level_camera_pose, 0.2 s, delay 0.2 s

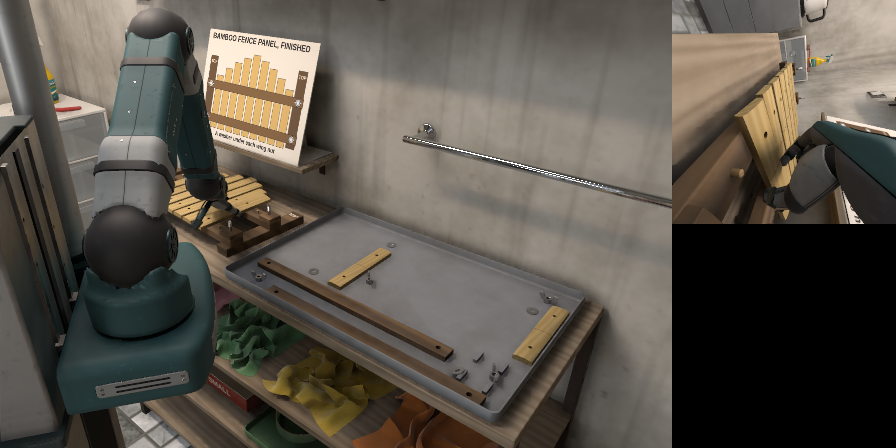R -266 588 1229, 45 74 50, -63 -13 77, 23, tips 14 21 125, 15 71 125, 6 45 62. Base. Camera 650, 0 46 89, 100 0 0
R434647557545574550437487577023t500500500i500500500m500500500 B500500500

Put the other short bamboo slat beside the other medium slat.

R434647557545574550437487577029t500498500i501508500
